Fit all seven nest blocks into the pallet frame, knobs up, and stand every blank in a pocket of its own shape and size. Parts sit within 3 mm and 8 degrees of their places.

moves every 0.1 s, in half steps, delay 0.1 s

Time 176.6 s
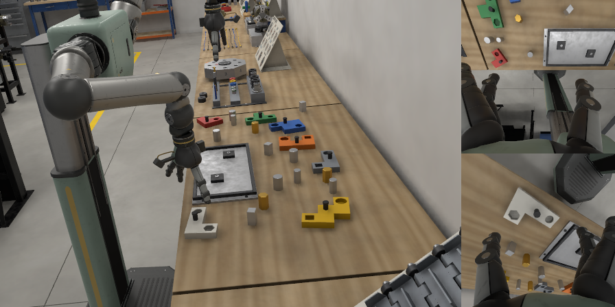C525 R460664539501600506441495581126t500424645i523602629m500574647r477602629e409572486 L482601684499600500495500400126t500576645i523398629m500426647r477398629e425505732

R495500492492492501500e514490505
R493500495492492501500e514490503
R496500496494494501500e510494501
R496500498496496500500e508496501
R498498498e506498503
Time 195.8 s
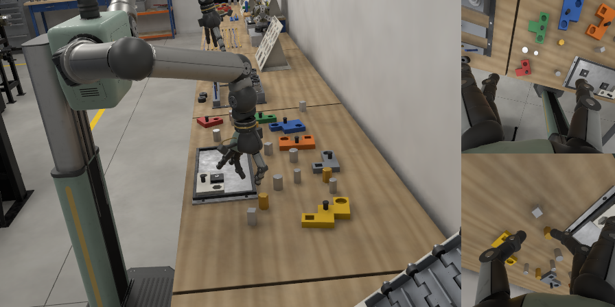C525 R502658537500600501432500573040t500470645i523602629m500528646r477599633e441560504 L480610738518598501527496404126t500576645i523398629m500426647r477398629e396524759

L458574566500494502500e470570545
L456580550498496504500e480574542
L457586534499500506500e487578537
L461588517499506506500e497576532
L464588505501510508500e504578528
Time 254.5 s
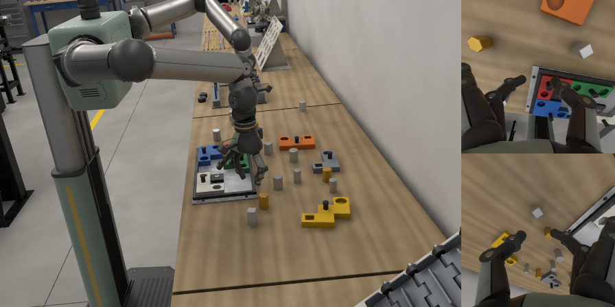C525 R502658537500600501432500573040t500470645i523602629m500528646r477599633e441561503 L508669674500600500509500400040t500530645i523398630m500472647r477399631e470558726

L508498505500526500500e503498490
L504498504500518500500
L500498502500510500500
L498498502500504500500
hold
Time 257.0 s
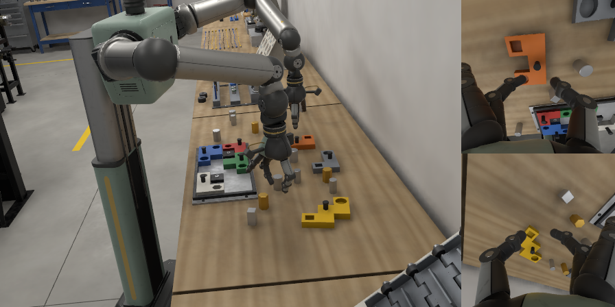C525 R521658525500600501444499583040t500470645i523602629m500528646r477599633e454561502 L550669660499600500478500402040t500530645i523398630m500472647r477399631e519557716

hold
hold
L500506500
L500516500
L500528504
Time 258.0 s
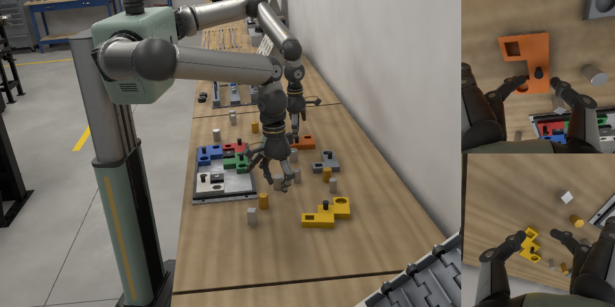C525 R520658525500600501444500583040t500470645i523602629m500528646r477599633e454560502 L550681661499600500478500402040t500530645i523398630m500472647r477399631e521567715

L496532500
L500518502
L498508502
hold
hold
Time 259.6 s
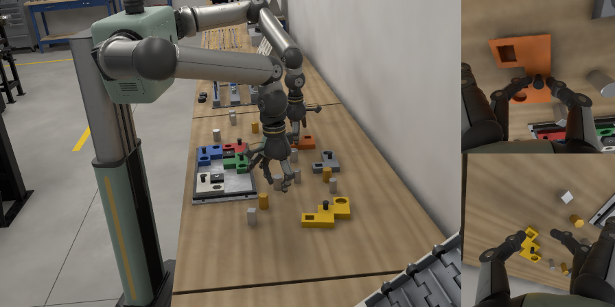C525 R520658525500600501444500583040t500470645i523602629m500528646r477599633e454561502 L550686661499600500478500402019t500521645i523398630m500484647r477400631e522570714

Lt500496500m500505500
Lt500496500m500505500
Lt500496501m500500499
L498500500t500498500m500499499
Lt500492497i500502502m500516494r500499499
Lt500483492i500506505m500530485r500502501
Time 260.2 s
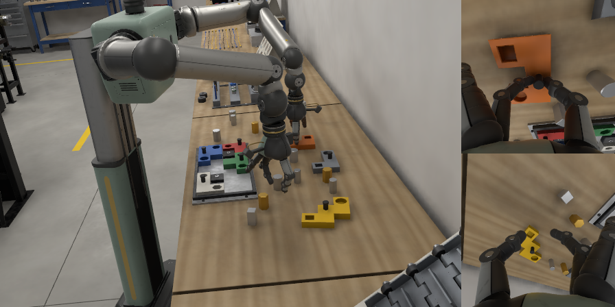C525 R520658525500600501444500583040t500470645i523602629m500528646r477599633e454561502 L550687661499600500478500402013t500516645i523398629m500486646r477400631e522571714

Lt500477487m500538476r500505504
Li500506505m500536477r500506505
Lt500476487i500506505m500536477r500504503
L498494502t500477488i500507505r500503502
L498490502r500503502
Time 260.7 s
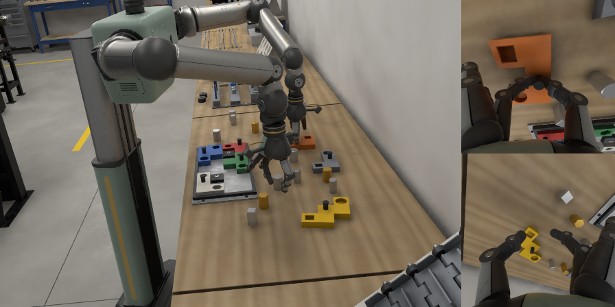C525 R520658525500600501444500583040t500470645i523602629m500528646r477599633e454561502 L550687661499600500478500402008t500515644i523406637m500489646r477408638e522570714

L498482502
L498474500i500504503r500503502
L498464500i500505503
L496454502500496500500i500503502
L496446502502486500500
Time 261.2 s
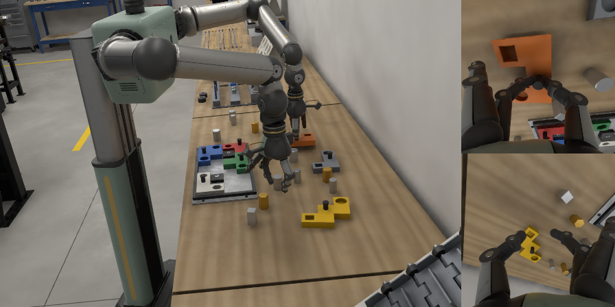C525 R520658525500600501444500583040t500470645i523602629m500528646r477599633e454561502 L550681661499600500478500402008t500515644i523414642m500489646r477412641e521566716

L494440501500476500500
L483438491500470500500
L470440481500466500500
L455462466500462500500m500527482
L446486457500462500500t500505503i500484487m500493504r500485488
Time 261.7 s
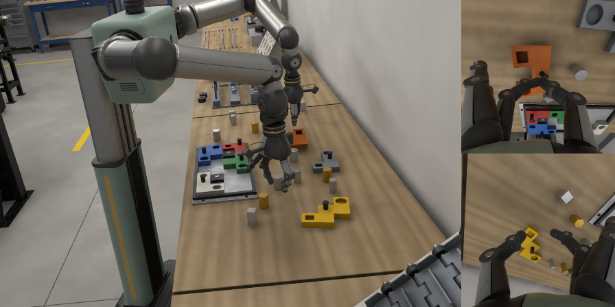C525 R520658525500600501444500583040t500470645i523602629m500528646r477599633e454561502 L546665658500600500504500400000t500510642i523414642m500499642r477413641e519560718

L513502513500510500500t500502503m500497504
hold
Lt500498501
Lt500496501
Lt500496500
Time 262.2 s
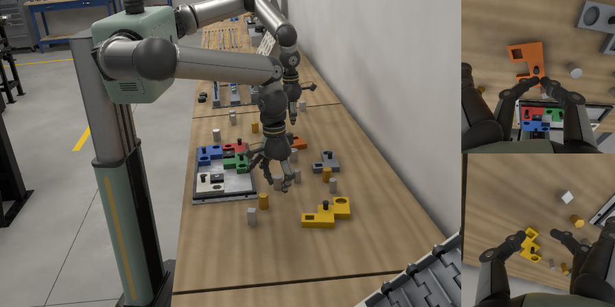C525 R521658525500600501444500583040t500470645i523602629m500528646r477599633e455561502 L547666658500600499504499400000t500512645i523398629m500495646r477398629e519561719

L496500500t500501500i500500501m500495500
L494504501502498500500t500505500m500491500
L492510501504494500500t500509500i500500501m500489500
L488518503506492499500t500511500m500488500
L482526506506492499500t500511500m500489500
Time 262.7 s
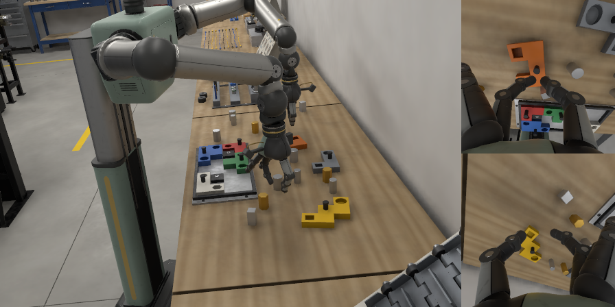C525 R520658525500600501444500583040t500470645i523602629m500528646r477599633e454561502 L545667658500600502506502400012t500516645i523398630m500486647r477398629e520562717

L480530504506492501500t500508500i500499499m500492500
L482532502506490501500i500498498
L488534501506490501500
L494534503506492499500
L496532502506492499500
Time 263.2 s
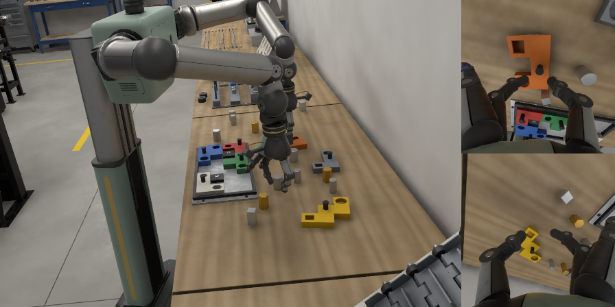C525 R520658525500600501444500583040t500470645i523602629m500528646r477599633e454561502 L542676658498600508515508401031t500525645i523399631m500476647r477398629e522567712

L500528502506490499500
L500522502504492502500
L500512500502494502500
L498506500502498500500
hold
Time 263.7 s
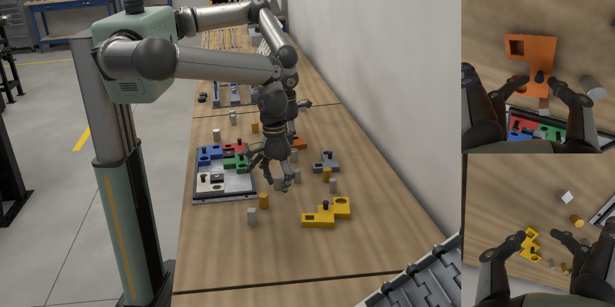C525 R520658525500600501444500583040t500470645i523602629m500528646r477599633e454561502 L542682658497599512521512403032t500525645i523399631m500476647r477398629e523571708

hold
L496504502
L496510502500498500500
L496512502
L498510502
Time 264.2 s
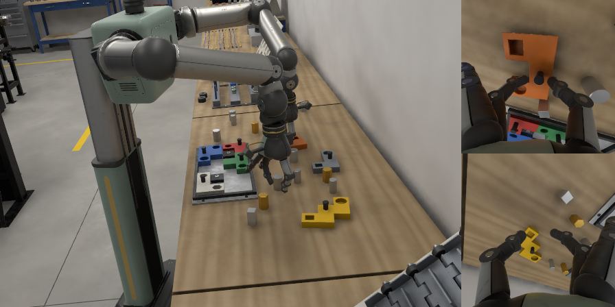C525 R520658525500600501444500583040t500470645i523602629m500528646r477599633e454561502 L542684658497599512522513403032t500525645i523399631m500476647r477398629e523572708

L498508502
L498506502
L498504502
L498502502
hold
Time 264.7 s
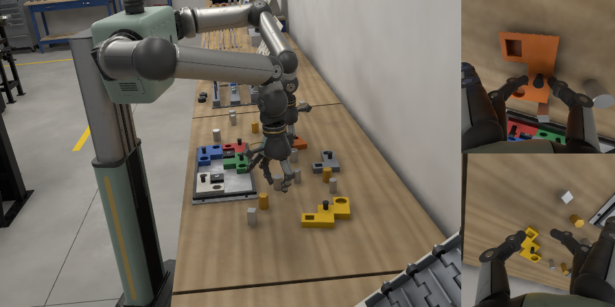C525 R520658525500600501444500583040t500470645i523602629m500528646r477599633e454561502 L542686658497599512522512403032t500525645i523399631m500476647r477398629e523573707

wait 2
Lt500496500i500498498m500503500
Lt500494500m500505500
Lm500505500
Lt500499500m500505500
Lm500505500
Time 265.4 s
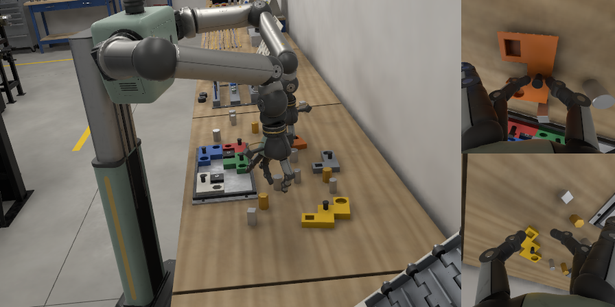C525 R520658525500600501444500583040t500470645i523602629m500528646r477599633e454561502 L542686658497599512522512403022t500521645i523400631m500481647r477398629e523573707

Lm500505500
Lm500505500
Lm500505500
Lt500498500m500501500
Lt500489496i500499499m500514494r500502502
L498500500t500479491i500502502m500527485r500505504
Lt500472487i500505504m500536477r500506505
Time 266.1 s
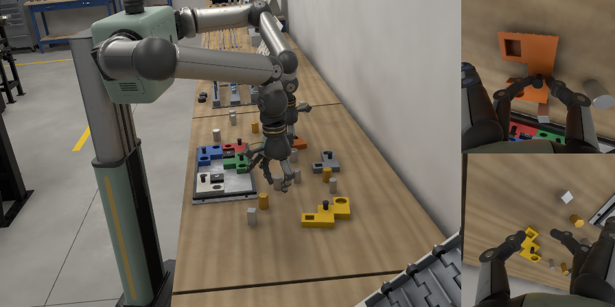C525 R520658525500600501444500583040t500470645i523602629m500528646r477599633e454561502 L542686658497599512522512403017t500521645i523400632m500487647r477398630e523574707

Li500507505r500506505
Li500507505m500534480r500506505
Lt500472486i500507505m500532481r500507505
Li500507504m500532482r500507504
Li500506504r500507504
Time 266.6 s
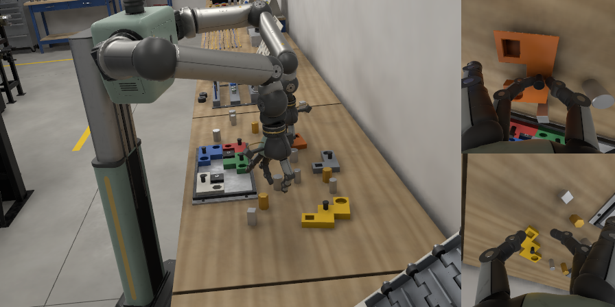C525 R520658525500600501444500583040t500470645i523602629m500528646r477599633e454561502 L542686658497599512522512403015t500521645i523410639m500489644r477408638e523574708

L498496502i500505503r500507504
L498494504i500504502r500507504
L498492502i500502501r500507504
L498492502i500502501m500528484r500507503e501490494
L498490502t500477489i500502501m500530482
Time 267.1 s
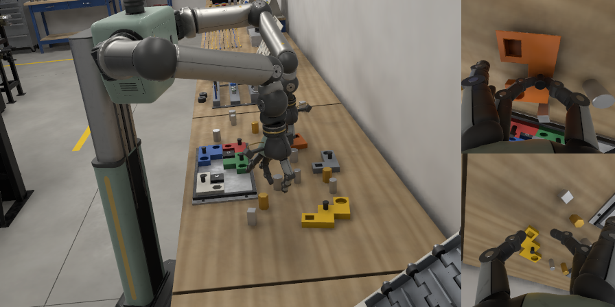C525 R520658525500600501444500583040t500470645i523602629m500528646r477599633e454560502 L542686658497599512522512403008t500517644i523417643m500491645r477419644e523572708

L498488500
L498488500
L498486502
L498486502i500502501m500531481
hold
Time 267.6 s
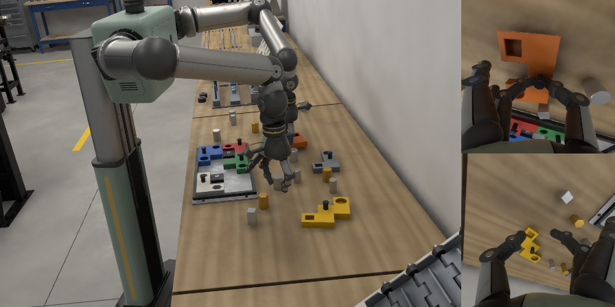C525 R520658525500600501444499583040t500470645i523602629m500528646r477599633e454560502 L542683659497599512522512403008t500517643i523419644m500491645r477423645e523571708

hold
hold
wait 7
L496494502
L496490502
L498488502
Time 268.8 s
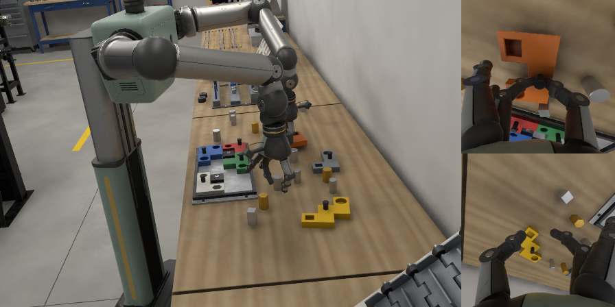C525 R520658525500600501444500583040t500470645i523602629m500528646r477599633e454560502 L541682659497599512522512403008t500517643i523420645m500491645r477423645e523570708

L498486502
L498482502
L498478502
L500476500
L500474500
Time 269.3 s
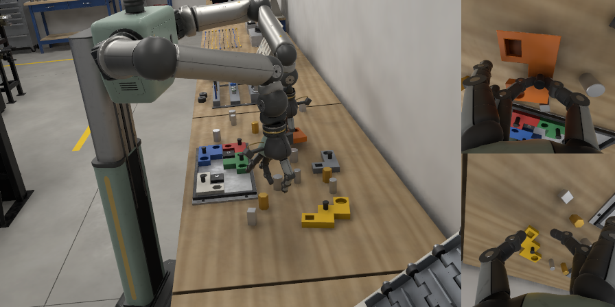C525 R520658525500600501444500583040t500470645i523602629m500528646r477599633e454560502 L542678659497599512522512403008t500517643i523420645m500491645r477423645e523568709

L498470500
L496468498
L493466495
L485468489
L478472480500496500500
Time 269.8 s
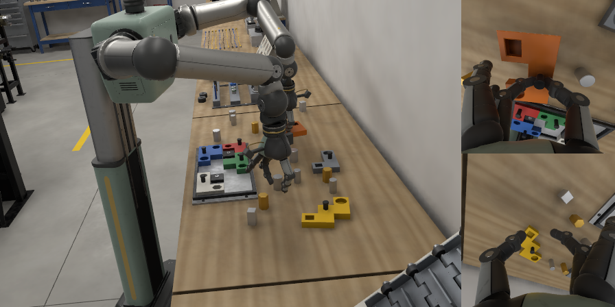C525 R520658525500600501444500583040t500470645i523602629m500528646r477599633e455560502 L540670657497599512522512403008t500517643i523420645m500491645r477423645e522563710

L472482474500492500500
L468492475500488500500e502490476
L468496475500482500500e502484472
L470496475500478500500e502490474
L468498475500478500500e504502478
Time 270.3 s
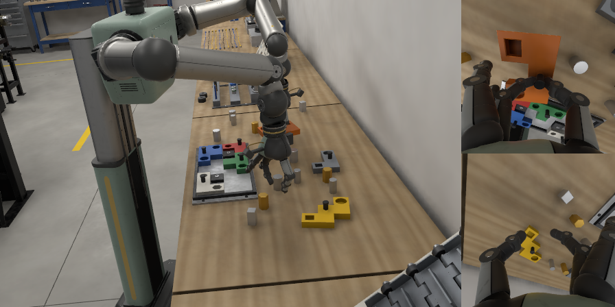C525 R520658525500600501444500583040t500470645i523602629m500528646r477599633e454561502 L533668649496599511535512407008t500517643i523420645m500491645r477423645e523560704

L466498475498478500500e504510482
L466498475498476500500e503510484
L468498475500478500500e504510482
L466496475500478500500e504510482
L465496471498478500500e502506480
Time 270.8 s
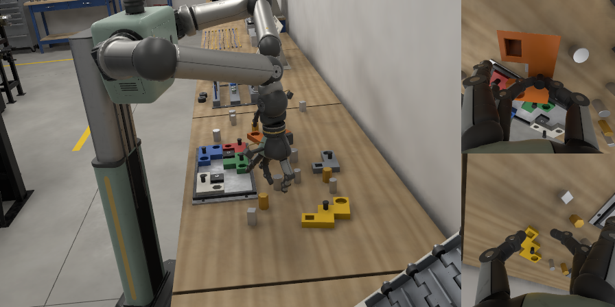C525 R520658525500600501444500583040t500470645i523602629m500528646r477599633e455560502 L524668642494599509554511417008t500517643i523420645m500491645r477423645e524563700

L463500471498476500500e500498474
L465498473500476498500e499488470
L468496475500478498500e500492472
L467496473500478500500e502504476
L467494473498478500500e502508478
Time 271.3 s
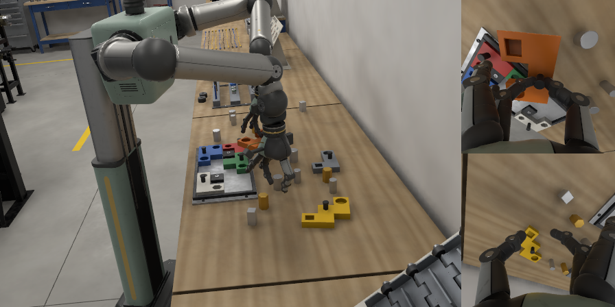C525 R520658525500600501444499583040t500470645i523602629m500528646r477599633e454561502 L515668634493599507571510430008t500517643i523420645m500491645r477423645e524562693

L468494475498478500500
L466496475500476500500
L466498475500476500500
L467496473500478500500
L465494473500478500500
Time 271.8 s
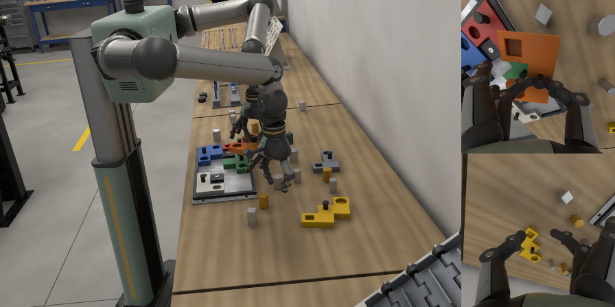C525 R520658525500600501444499583040t500470645i523602629m500528646r477599633e455560502 L507668626492600505585510448008t500517643i523420645m500491645r477423645e524565687

L466496475500478498500
L468498475498478498500
L468500475498476500500e496496472
L470498475500476500500e493482464
L470496475500478500500e493490464
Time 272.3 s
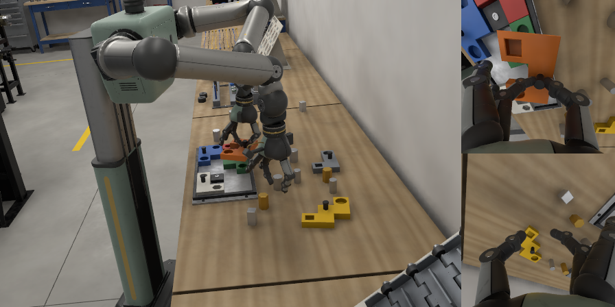C525 R520658525500600501444500583040t500470645i523602629m500528646r477599633e455561502 L498668618492600503594509467008t500517643i523420645m500491645r477423645e523565679

L465496473500478500500
L465496473498478500500
L468496475498478498500
L470498477500478498500
L470500477500478500500
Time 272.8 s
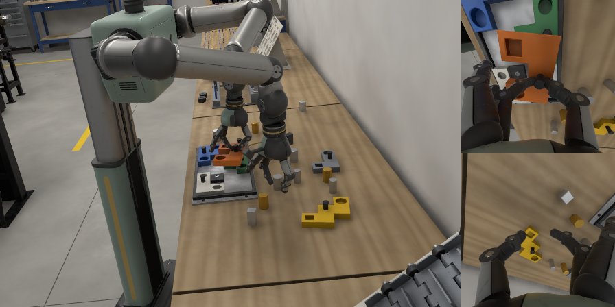C525 R520658525500600501444499583040t500470645i523602629m500528646r477599633e455560502 L490668610492600501599508488008t500517643i523420645m500491645r477423645e522567671

L474504476500478500500
L478508480500482500500
L481514488500488500500
L485518493500492500500
L492520497
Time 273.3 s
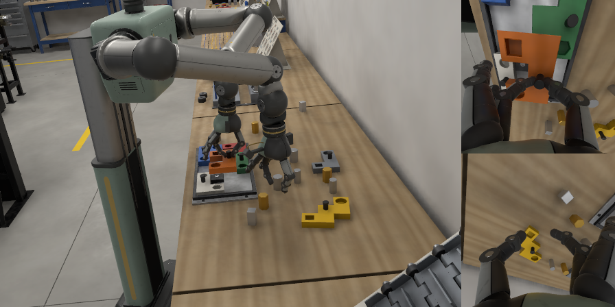C525 R520658525500600501444499583040t500470645i523602629m500528646r477599633e455560502 L485672605492600500600508503008t500516643i523420645m500491645r477423645e520571665

L496520500
L496516502
L498514502
L500510502
L498506504
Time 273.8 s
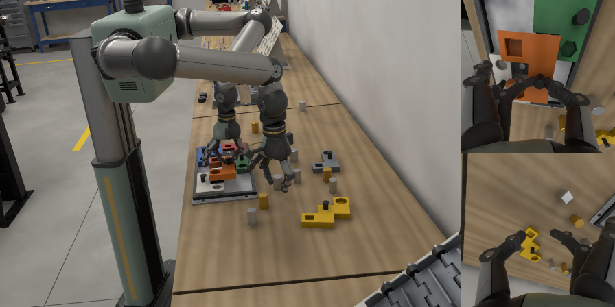C525 R520658525500600501444500583040t500470645i523602629m500528646r477599633e455560502 L484677605492600500600508503008t500516643i523420645m500491645r477423645e520575664

L498502504
L496500504
hold
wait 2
L500498502
L500500502
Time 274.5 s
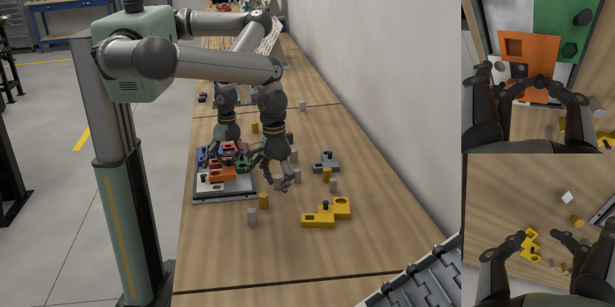C525 R520658525500600501444499583040t500470645i523602629m500528646r477599633e455560502 L484678605492600500600508503008t500516643i523420645m500491645r477423645e520575664

L500502504498500500500
L498502502
L498502502
L498502502
hold
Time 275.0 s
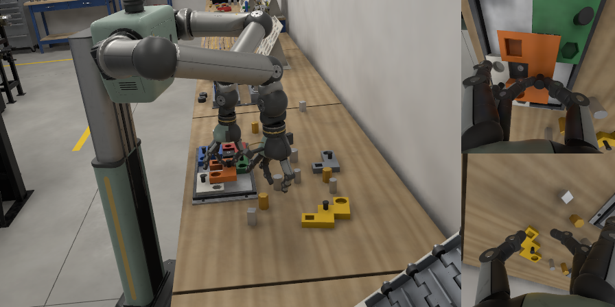C525 R520658525500600501444500583040t500470645i523602629m500528646r477599633e455560502 L484679605492600499600508503008t500516643i523420645m500491645r477423645e520577664

hold
hold
L498496500500498502500
L500496500
hold
L500498502
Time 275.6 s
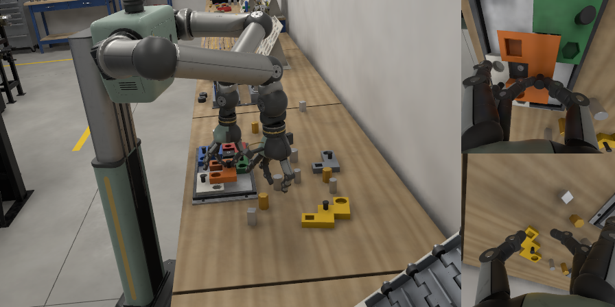C525 R520658525500600501444499583040t500470645i523602629m500528646r477599633e455560502 L485679605492600500600508504008t500516643i523420645m500491645r477423645e520577664

hold
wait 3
L498498502
L498500502
L500502504
L500504504
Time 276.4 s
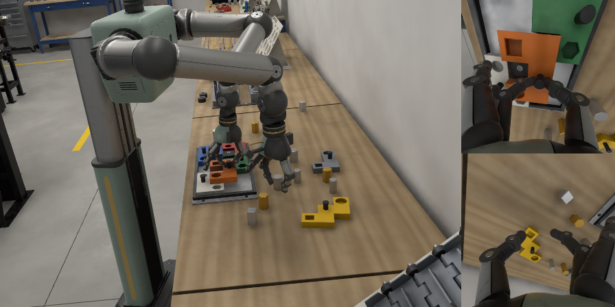C525 R520658525500600501444500583040t500470645i523602629m500528646r477599633e455560502 L485680605492600500600508504008t500516643i523420645m500491645r477423645e520577664

L500506502
L498506502
L496506502
L496506502
L496506502
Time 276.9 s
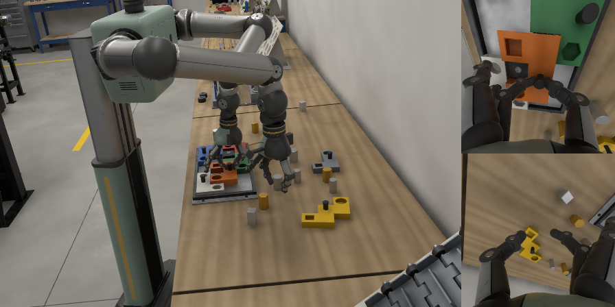C525 R520658525500600501444499583040t500470645i523602629m500528646r477599633e455560502 L485682605492600500600508504008t500516643i523420645m500491645r477423645e520579664

L498506502
L498506502
L498506502
L500506502
L500504502
